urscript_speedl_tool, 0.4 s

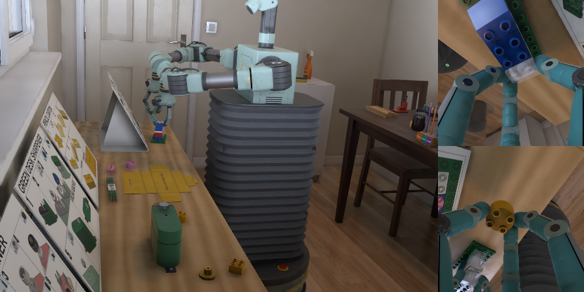R -264 511 2223, 1 100 0, 98 -1 19, 20, tips 0 -35 147, 8 5 147, -8 4 146. L -210 528 2055, -4 100 9, -100 -3 -6, 19, tips 0 37 147, 7 -5 146, -6 -5 147. Base. Camera 598, 2 29 96, 100 -7 0

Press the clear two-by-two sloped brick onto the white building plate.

speedl(in_tool([0.000, 0.000, 0.000, 0.00, 0.00, 0.00]), a=5) # right
rq_move(246) # right
set_thumb([0.000, 0.000, 0.000]) # right
set_index([0.000, 0.000, 0.000]) # right
set_middle([0.000, 0.000, 0.000]) # right
speedl(in_tool([0.004, -0.001, 0.011, 0.00, 0.00, 0.00]), a=5) # left
rq_move(248) # left
set_thumb([0.000, -0.030, -0.018]) # left
set_index([-0.025, 0.015, -0.021]) # left
set_middle([0.022, 0.010, -0.023]) # left
set_base([0.000, 0.000, 0.000])
